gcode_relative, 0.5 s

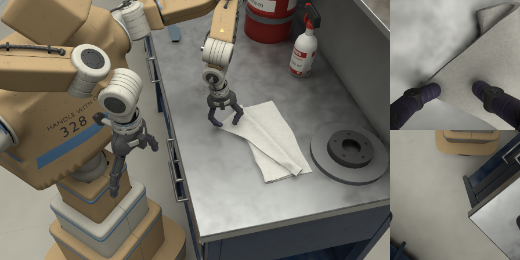R 316 -85 1159, 0 0 -100, 0 100 0, 126, tips 0 -74 146, 0 74 147. L 320 358 901, 17 12 -98, 81 54 20, 32, tips 0 26 146, 0 -22 146. Camera 707 -446 1883, -35 55 -76, 84 54 0

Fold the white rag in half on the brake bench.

T1 G91 G1 X0.0 Y-0.1 Z0.0
T2 G91 G1 X-0.7 Y-7.2 Z-4.9 A-5.8 B8.4 C0.8 S40.8
T2 M100 (index) 0.0 -2.3 -0.1
